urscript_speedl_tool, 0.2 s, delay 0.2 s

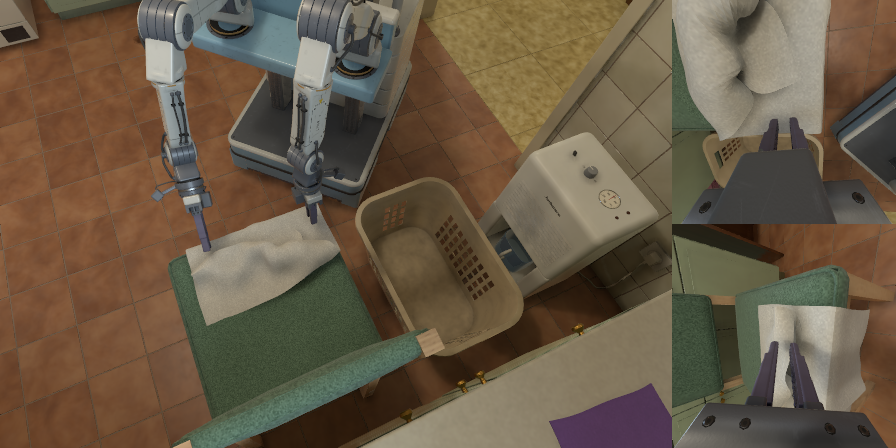R -289 1059 448, 21 64 -74, -17 77 62, 16. L -20 1072 545, 6 99 -11, -41 12 90, 16. Camera 1606, 4 90 44, 100 -4 0

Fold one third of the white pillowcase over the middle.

speedl(in_tool([0.001, 0.048, 0.045, -0.03, 0.02, 0.00]), a=5) # right
rq_move(204) # right
speedl(in_tool([0.004, 0.001, 0.068, -0.04, 0.01, 0.00]), a=5) # left
rq_move(204) # left
